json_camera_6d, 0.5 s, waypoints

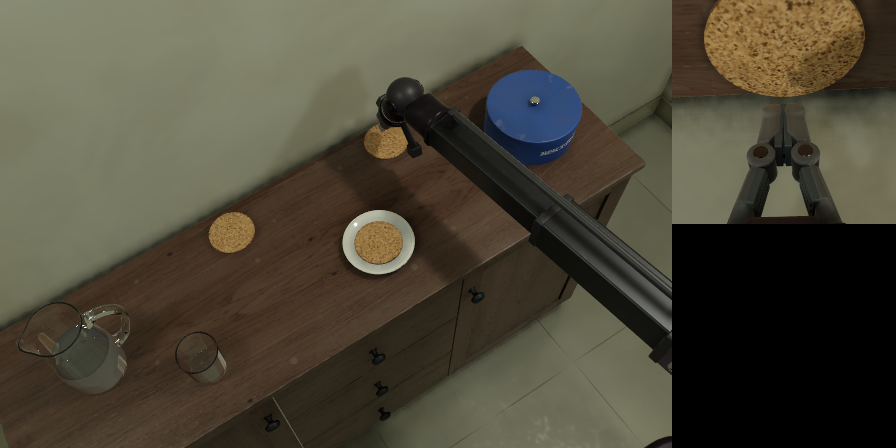R 108 -217 1538, -13 15 98, -85 49 -19, 0. Camera 1286, -9 -49 -86
{"arm": {"position": [0.108, -0.217, 1.538], "rotation": [0.505, 0.860, -0.069, -0.853, 0.486, -0.190], "gripper": 0.000}}

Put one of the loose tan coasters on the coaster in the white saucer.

{"arm": {"position": [0.110, -0.209, 1.553], "rotation": [0.505, 0.861, -0.063, -0.853, 0.487, -0.188], "gripper": 0.000}}
